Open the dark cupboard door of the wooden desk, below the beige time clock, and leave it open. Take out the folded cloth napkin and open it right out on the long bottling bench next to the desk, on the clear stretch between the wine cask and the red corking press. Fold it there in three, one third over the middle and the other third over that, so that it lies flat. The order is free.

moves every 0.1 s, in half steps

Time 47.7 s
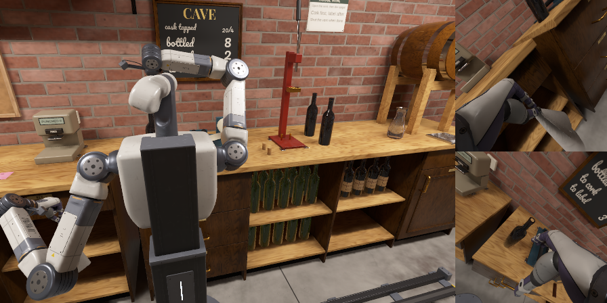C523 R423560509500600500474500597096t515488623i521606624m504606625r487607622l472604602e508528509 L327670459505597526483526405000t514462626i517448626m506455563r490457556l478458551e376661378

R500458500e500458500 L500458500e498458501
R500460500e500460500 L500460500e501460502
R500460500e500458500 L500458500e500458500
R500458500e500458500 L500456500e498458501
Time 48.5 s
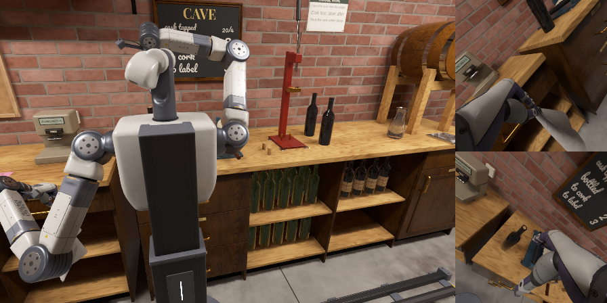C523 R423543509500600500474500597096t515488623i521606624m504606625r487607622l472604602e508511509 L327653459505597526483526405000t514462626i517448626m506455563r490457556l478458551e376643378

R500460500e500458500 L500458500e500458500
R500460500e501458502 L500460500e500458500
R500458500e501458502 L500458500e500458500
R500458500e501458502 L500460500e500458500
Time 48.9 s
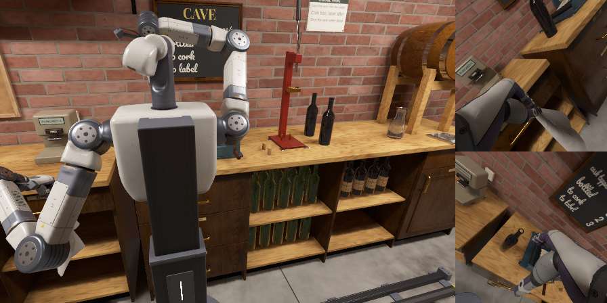C523 R423534509500600500474500596096t515488623i521606624m504606625r487607622l472604602e508502509 L327644459505597526483526405000t514462626i517448626m506455563r490457556l478458551e376635378

R500462500e501458502 L500462500e503460501
R500468500e502460504 L500468500e505460502
R500476500e502468504 L500476500e504468503
R500484500e501480502 L500484500e503480501
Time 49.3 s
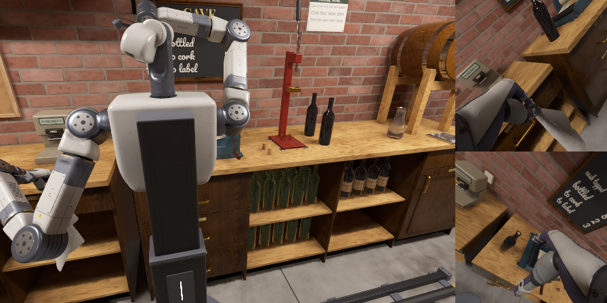C523 R423528509500600500474500596096t515488623i521606624m504606625r487607622l472604602e509494510 L327638459505597526483526405000t514462626i517448626m506455563r490457556l478458551e377627378

R500490500e500490500 L500490500e500490500
L500494500
hold
hold
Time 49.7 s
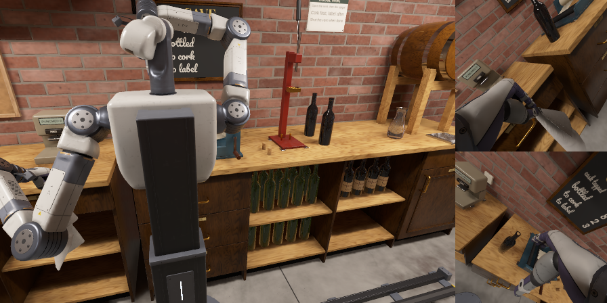C523 R423527509500600500474500597096t515488623i521606624m504606625r487607622l472604602e509493510 L327636459505597526483526405000t514462626i517448626m506455563r490457556l478458551e377626378

hold
B500498500
B500495500
B499490500
B499486500
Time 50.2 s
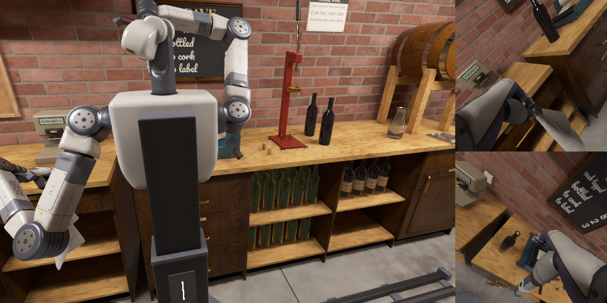C523 R425527510500600500474500597096t515488623i521606624m504606625r487607622l472604602e510493510 L329637459505597526483526405000t514462626i517448626m506455563r490457556l478458551e379626379

B500482500
B501478500
B500474500
B499471500
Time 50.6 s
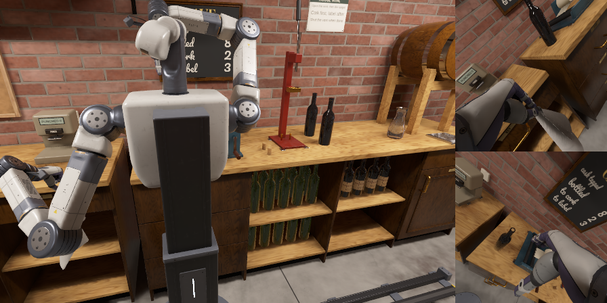C523 R434527512500600500474500597096t515488623i521606624m504606625r487607622l472604602e519493513 L338636462505597526483526405000t514462626i517448626m506455563r490457556l478458551e388626381

B500467500
B500463500
B500460499
B500456499
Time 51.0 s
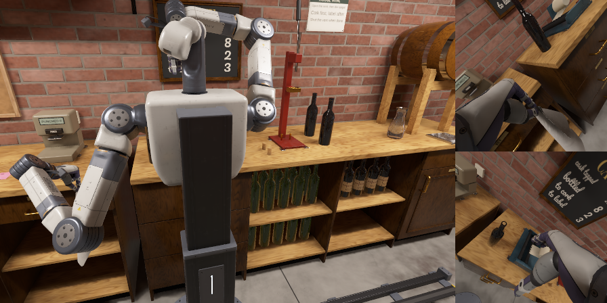C523 R448526516500600500474500597096t515488623i521606624m504606625r487607622l472604602e534493517 L352636466505597526483526405000t514462626i517448626m506455563r490457556l478458551e402626385

B500453500
B500449500
B500447500
R503500501 B500444500
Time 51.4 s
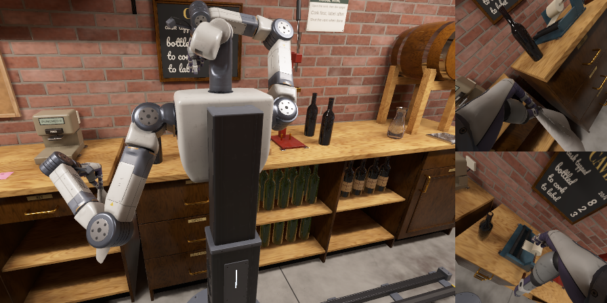C523 R469526521500600500474500597096t515488623i521606624m504606625r487607622l472604602e554493522 L373636471505597526483526405000t514462626i517448626m506455563r490457556l478458551e423626391

B500441500
B500438499
B500436499
B500433500
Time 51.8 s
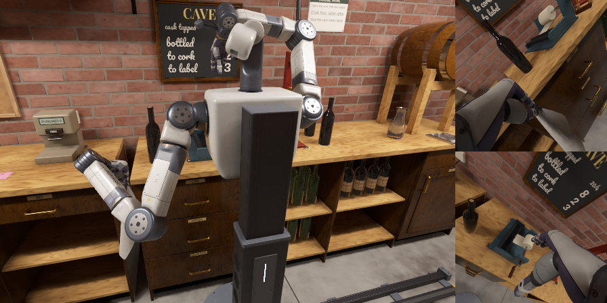C523 R494527528500600500474500597096t515488623i521606624m504606625r487607622l472604602e579493529 L398636478505597526483526405000t514462626i517448626m506455563r490457556l478458551e448626398

B500431500
B500430500
B500428499
B500426499
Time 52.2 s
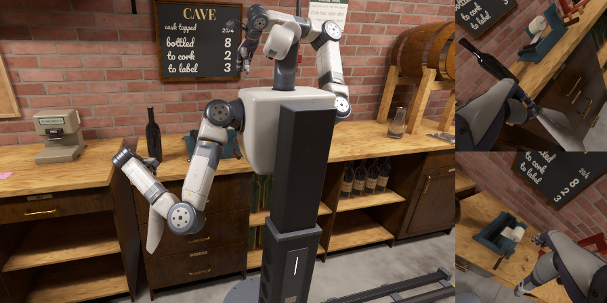C523 R522527536500600500474500597096t515488623i521606624m504606625r487607622l472604602e608493536 L426636486505597526483526405000t514462626i517448626m506455563r490457556l478458551e476626405

B500425500
B500424500
B500423500
B500423499
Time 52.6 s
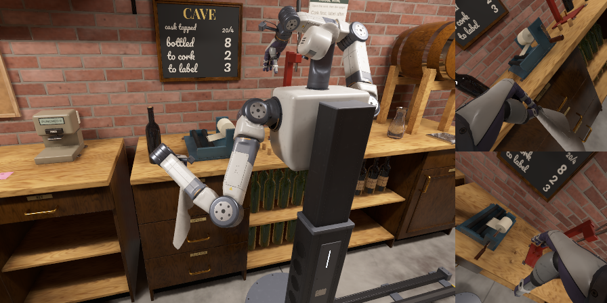C523 R554527544500600500474500597096t515488623i521606624m504606625r487607622l472604602e639493545 L458636494505597526483526405000t514462626i517448626m506455563r490457556l478458551e507626414

B501422499
B501422499
B500422500
B500421500
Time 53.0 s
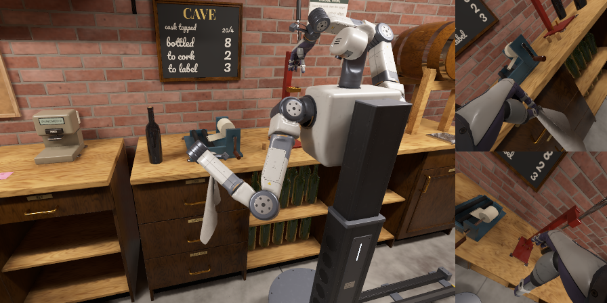C523 R586527553500600500474500597096t515488623i521606624m504606625r487607622l472604602e671493553 L489636503505597525483526405000t514462626i517448626m506455563r490457556l478458551e539626423

B500422500
B500422500
B501424499
B501425499
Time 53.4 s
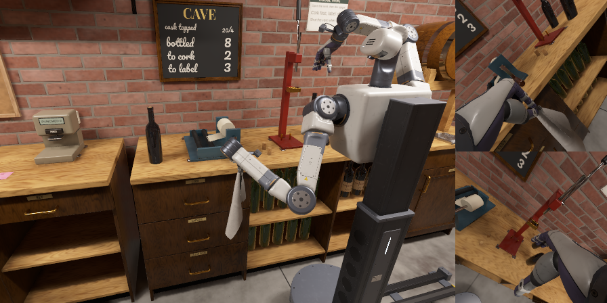C523 R618526562500600500475500597096t515488623i521606624m504606625r487607622l472604602e703493562 L521636512505597526482526405000t514462626i517448626m506455563r490457556l478458551e571626431

B500425500
B500426500
B500429500
B500431499
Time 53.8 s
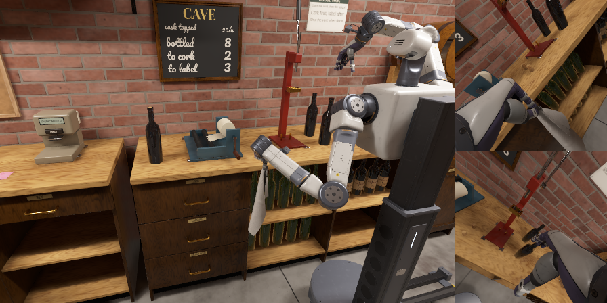C523 R648526570500600500475500597096t515488623i521606624m504606625r487607622l472604602e733493570 L552636520505597526482526405000t514462626i517448626m506455563r490457556l478458551e601626439

B501433499
B501434500
B500436500
B500439500
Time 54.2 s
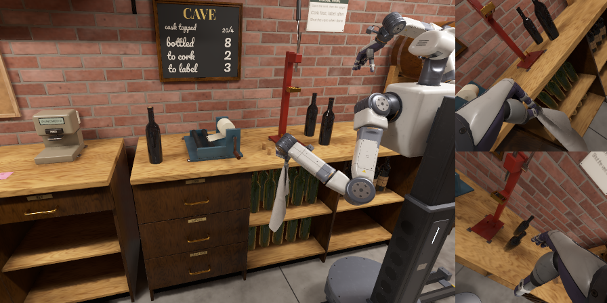C523 R675527577500600500475500597096t515488623i521606624m504606625r487607622l472604602e760493577 L578636528505597525482526405000t514462626i517448626m506455563r490457556l478458551e628626447

B501443499
B501445500
B500448500
B500451500
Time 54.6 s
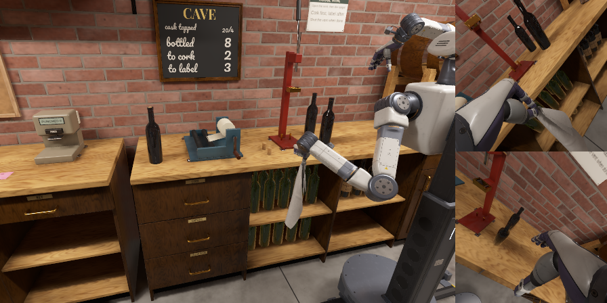C523 R698527583500600500475500597096t515488623i521606624m504606625r487607622l472604602e783493583 L601636534505597525482526405000t514462626i517448626m506455563r490457556l478458551e650626453

B501455499
B500458500
B500461500
B501465500
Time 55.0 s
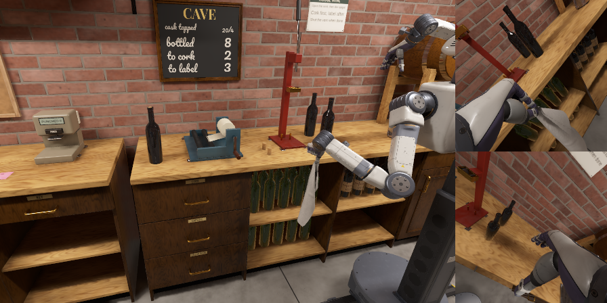C523 R716527588500600500475500597096t515488623i521606624m504606625r487607622l472604602e800493588 L619636538505597526482526405000t514462626i517448626m506455563r490457556l478458551e668626458

B500469499
B500472500
B501476500
B500480500
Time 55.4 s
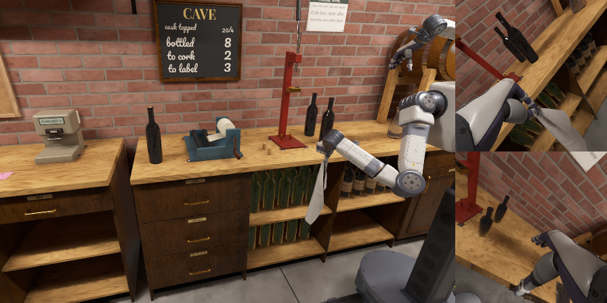C523 R727526591500600500475500597096t515488623i521606624m504606625r487607622l472604602e812493591 L631636542505597526482526405000t514462626i517448626m506455563r490457556l478458551e679626461

B500484500
B500488500
B500492500
hold
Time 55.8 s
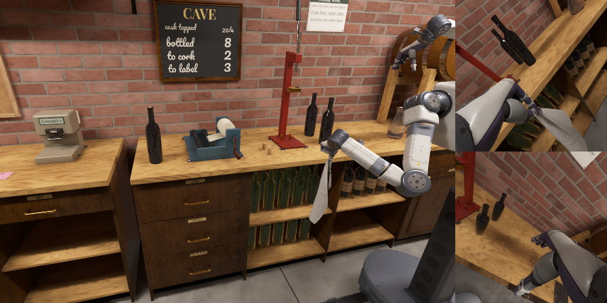C523 R733526593500600500475500597096t515488623i521606624m504606625r487607622l472604602e818493592 L636636543505597526482526405000t514462626i517448626m506455563r490457556l478458551e685626462

hold
hold
hold
hold
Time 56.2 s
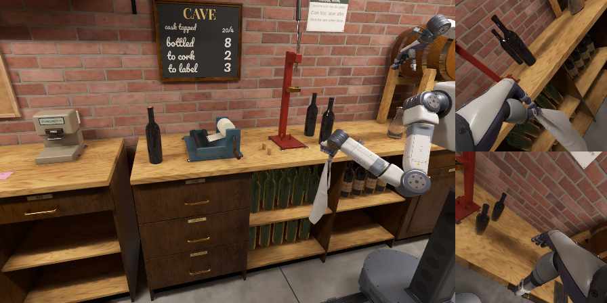C523 R732527592500600500475500597096t515488623i521606624m504606625r487607622l472604602e818493592 L635636543505597526482526405000t514462626i517448626m506455563r490457556l478458551e685626462

hold
hold
hold
hold
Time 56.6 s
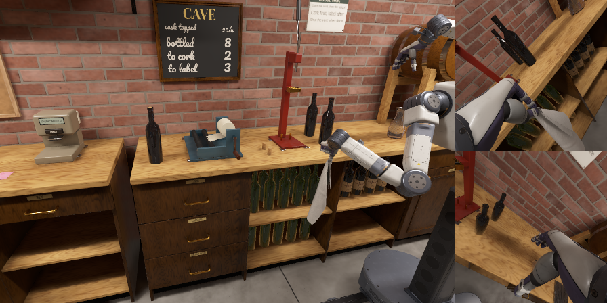C523 R733527593500600500475500597096t515488623i521606624m504606625r487607622l472604602e818493592 L636636543505597526482526405000t514462626i517448626m506455563r490457556l478458551e685626462

hold
hold
hold
hold
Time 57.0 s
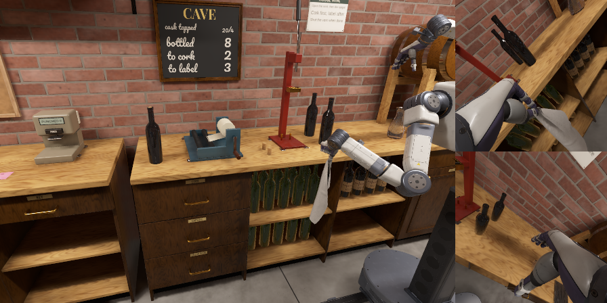C523 R733527593500600500475500597096t515488623i521606624m504606625r487607622l472604602e818493592 L636636543505597526482526405000t514462626i517448626m506455563r490457556l478458551e685626462

hold
hold
R496502497496500502500
R492508493490502507500
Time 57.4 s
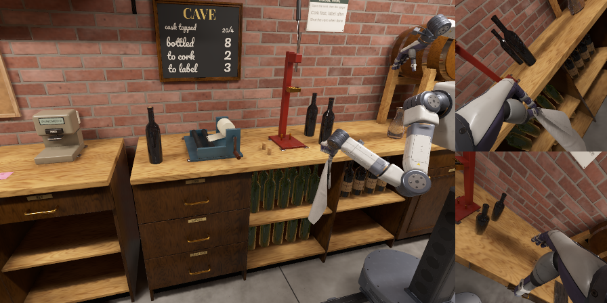C523 R732527592500600499475501597096t515488623i521606624m504606625r487607622l472604602e818493592 L636636543505597526482526405000t514462626i517448626m506455563r490457556l478458551e685626462

R486514487482502514500
R481520481472504519500e511516517
R475522473461508525500e513518520
R471522465452512529500e514526527
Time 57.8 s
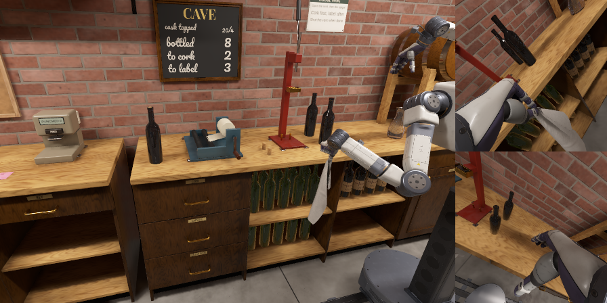C523 R728530588486597481477516596096t515488623i521606624m504606625r487607622l472604602e819496596 L636636543505597526482526405000t515462626i517448626m506455563r490457556l478458551e685626462

R469516457441516535500e517534534
R466508452431520536500e519540537
R464496447418526538500e520546539
R464482449407532534500e523552540
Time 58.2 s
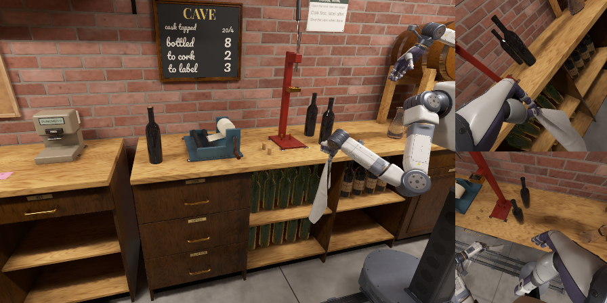C523 R719531576459572444481554582096t515488623i521606624m504606625r487607622l472604602e823504603 L636636543505597526482526405000t514462626i517448626m506455563r490457556l478458551e685625462

R468466456397538531500e525556539
R472448467385544526500e529562539
R477434487373548520500e532570540
R482424514363548514500e533574537
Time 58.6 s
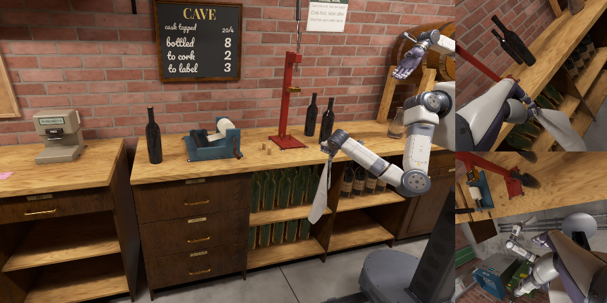C523 R712519569429506430484595525096t515488623i521606624m504606625r487607622l472604602e828516611 L636636543505597526482526405000t514462626i517448626m506455563r490457556l478458551e685626462

R488424542355548507500
R495428573349546499500
R502442600342540494500
R512462627336538492500
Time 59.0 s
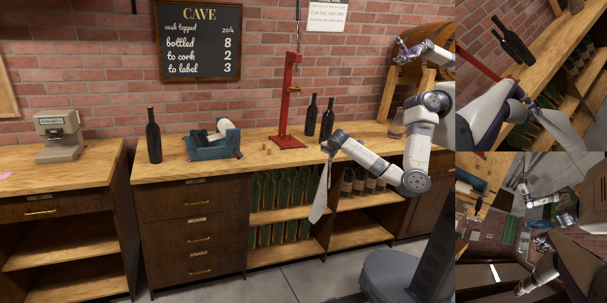C523 R710502584413454483475571434096t515488623i521606624m504606625r487607622l472604602e835531616 L636636543505597526482526405000t515462626i517448626m506455563r490457556l478458551e685625462

R517492646334534491500
R524522656334530491500
R532554657334526493500
R538582652335526495500
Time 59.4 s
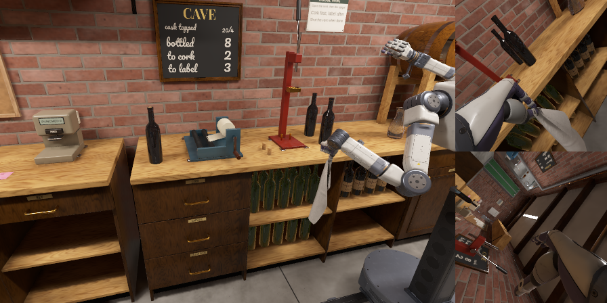C523 R715506618415482549458471414096t515488623i521606624m504606625r487607622l472604602e844547618 L636636543505597526482526405000t515462626i517448626m506455563r490457556l478458551e685625462

R543608635343526498500e540572491
R546628616352526500500e540562486
R552640597357530502500
R555648575364532503500
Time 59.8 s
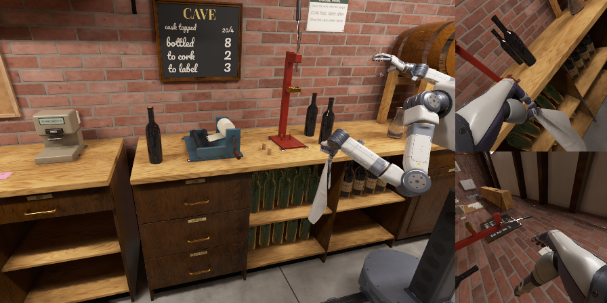C523 R725534642425541551449414493096t515488623i521606624m504606625r487607622l472604602e852561615 L636636543505597526482526405000t515462626i517448626m506455563r490457556l478458551e685625462

R557648554375534502500
R556644534387534500500e530542480
R554632517401534500500e530530480
R552620505411532498500e530526480
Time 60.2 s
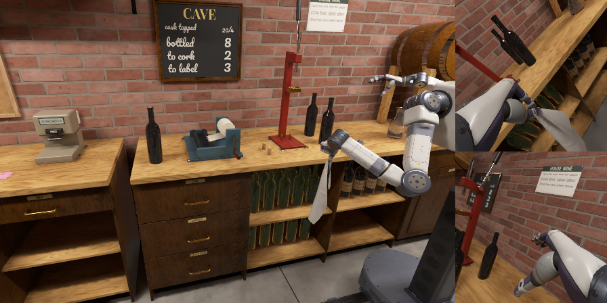C523 R737564649432571520458441569096t515488623i521606624m504606625r487607622l472604602e858571611 L636636543505597526482526405000t515462626i517448626m506455563r490457556l478458551e685626462

R549602495424530497500e520522483
R544586489436526495500
R536570486450522494500
R528556488461518495500
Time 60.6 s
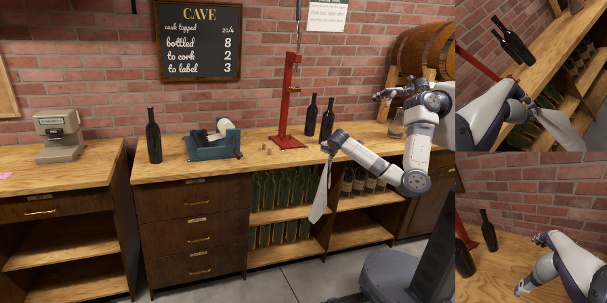C523 R746583646435576497474481595096t515488623i521606624m504606625r487607622l472604602e863575607 L636636543505597526482526405000t515462626i517448626m506455563r490457556l478458551e685625462

R520536490474512498500
R511520494486506498500
hold
hold
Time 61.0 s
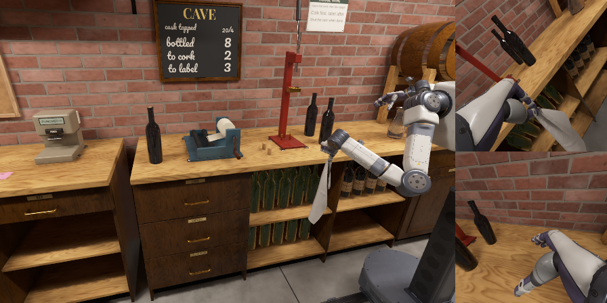C523 R749588645436576491479494598096t515488623i521606624m504606625r487607622l472604602e864576606 L636636543505597526482526405000t515462626i517448626m506455563r490457556l478458551e685625462

hold
hold
Ri499500500m500491500r500498500
Ri497500500m500470494r500475500l501490505
Ri495500500m501447474r501445484l504460505
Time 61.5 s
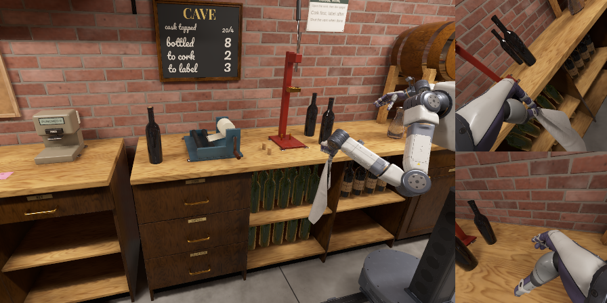C523 R749588645436576491479493598092t515488623i519606624m504584622r487590622l473598606e864576606 L636636543505597526482526405000t515462626i517448626m506455563r490457556l478458551e685625462

Ri495500500m502450454r502441459l507438483
Rm502471457r502463446l506449456
Rr501488463l503476456
Rr501499485l500498476
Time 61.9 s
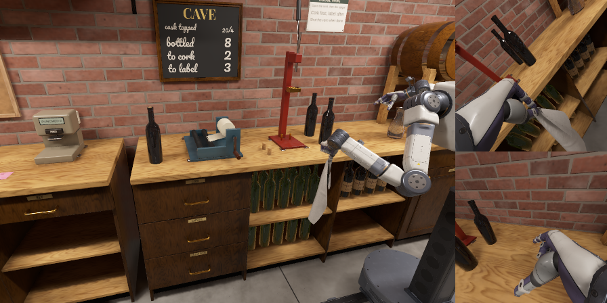C523 R749588645436576491479493598072t515488623i515605624m506544575r490540569l479538565e864576606 L636636543505597526482526405000t515462626i517448626m506455563r490457556l478458551e685625462

Rr501500496l500501492
Rl500501497
Rt500508502i500486502r500500499l501500497 L505500504
Rt500512502i500483502 L520498512
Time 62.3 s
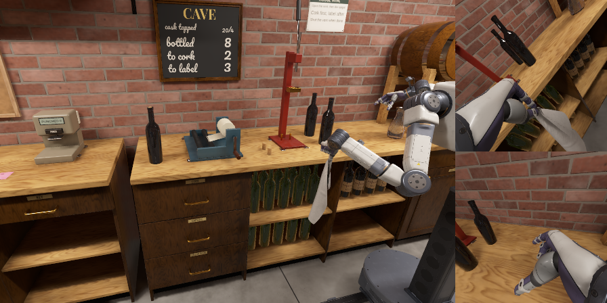C523 R749588645436576492479493598064t515492624i515597625m506544575r490540566l479539560e864576606 L636636544505597526482526405000t515462626i517448626m506455563r490457556l478458551e685626462

Rt500512501i500485501 L540494525498498501500
Rt500511500i500489500 L560492539496496500500
R500500500t500509500i500489500 L578492550496496500500
Rt500510500i500489500 L585490555497496499500
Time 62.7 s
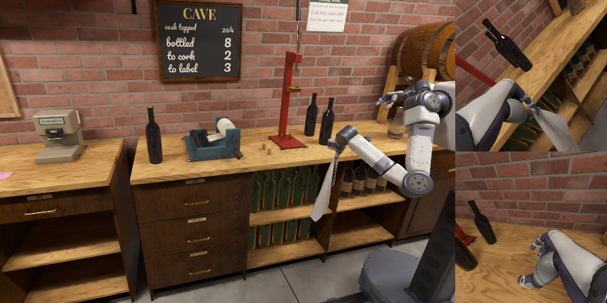C523 R749588645436576491479493598042t515506625i515581626m506544574r490540566l479539560e864576606 L650635552504597523484523404000t514462626i517448626m506455563r490457556l478458551e689627463

R497500499t500510500i500489500 L585490555498496501500e526520520
Rt500509500i500495500 L584490553496494502500e523522527
Rt500509500i500494500 L579494556496494500500e515522533
Rt500509500 L565504565496496500500e505524545
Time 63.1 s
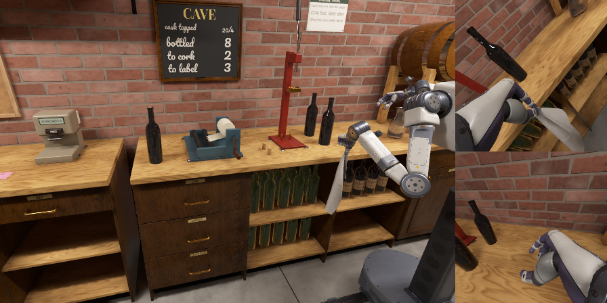C523 R749588645436576492479493598026t515517625i515572626m506544574r490540566l479539560e863576606 L666633563503598520488521403000t514462626i517448626m506455563r490457556l478458551e693631468

R498500501t500504499i500492499r500500499 L552514574497496499500e501528558
Ri500499500r500500499 L553516581497496499500e500532570
Rt500507499i501493499 L560508586498496501500e483526567
R499500498t501520496i502483495m500500497r500500498l500500498 L566492589500494500500e476522575
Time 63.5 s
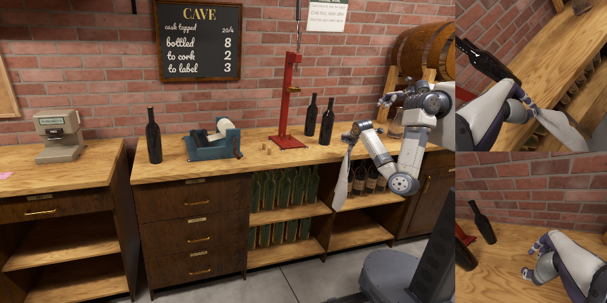C523 R748588645436576491479493598016t515524624i516566625m506544574r490540565l479539559e863576607 L678636580502598518491519402000t514462626i517448626m506455563r490457556l478458551e692637481

R499500498t500502500i500502500m500499500r500500501l500500501 L568474589503492501500
R497500499i499508501m500500501r500500501l500500501 L563454587507492501500e480520605
Rt499491502 L557440581509490500500e478512610
L551432573509490500500e480504614
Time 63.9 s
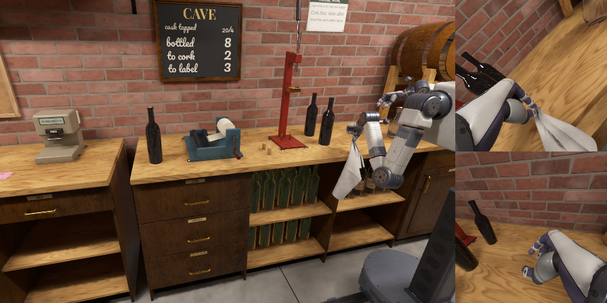C523 R748588645436576491479493598017t515524624i515569625m506544575r490540566l479539560e863576607 L691626598500597523497523403000t514462626i517448626m506455563r490457556l478458551e688641502

R497500499 L551426564511490499500e477496613
L550426553512490501500e476488607
L546426546512490501500e475480603
R500498500500502500500 L540426538511490499500e488478599
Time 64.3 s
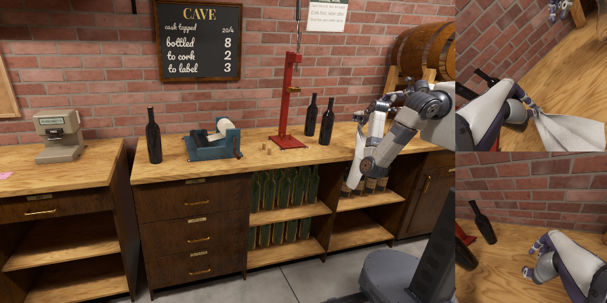C523 R748588644436576492479493598018t515524624i515569625m506544575r490540566l479539560e863576607 L700612608498596529503529404000t514462626i517449626m506455563r490457556l478458551e684639525

R497500499 L534428534511490499500e482470597
L524428542512490501500e483462599
L511428553512490501500e471450596
L503426559512490501500e476444593
